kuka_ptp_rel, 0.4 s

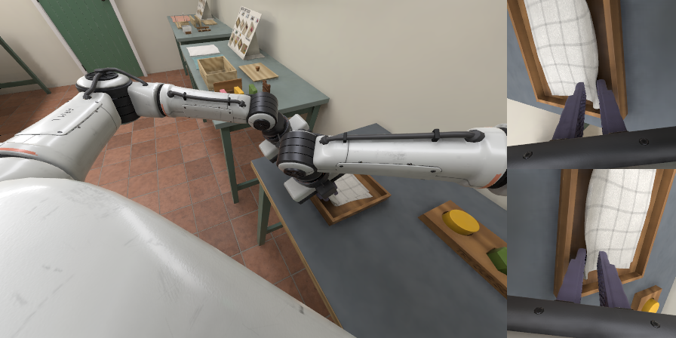R joints 99 -1 -108 97 72 -97 47, 462 -23 37, 45 -36 -82, 64 -51 58, 18. L joints 83 43 -92 108 65 -55 -57, 546 85 36, 45 -36 -82, -64 51 -57, 18. Torso joints 330. Base. Camera 138 37 445, 56 31 -76, 48 -88 0

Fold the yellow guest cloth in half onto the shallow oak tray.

R: PTP_REL {A1 0.68, A2 -0.61, A3 1.08, A4 0.46, A5 0.82, A6 -0.95, A7 0.10}
L: PTP_REL {A1 0.63, A2 1.85, A3 0.58, A4 2.09, A5 0.43, A6 -0.57, A7 0.44}
